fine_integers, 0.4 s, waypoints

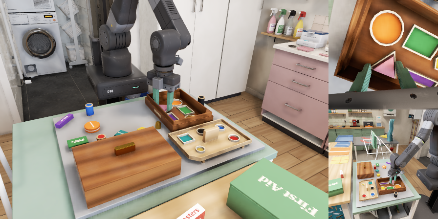R 513 42 38, 0 0 -100, 86 51 0, 46. Base. Camera 1202 -292 435, -79 39 -48, 43 90 2
51264,4161,3780,15480,27305,-42,4626,0,0,0

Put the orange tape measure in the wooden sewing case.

51258,4117,7004,15487,27316,-41,4626,-10,24,-2
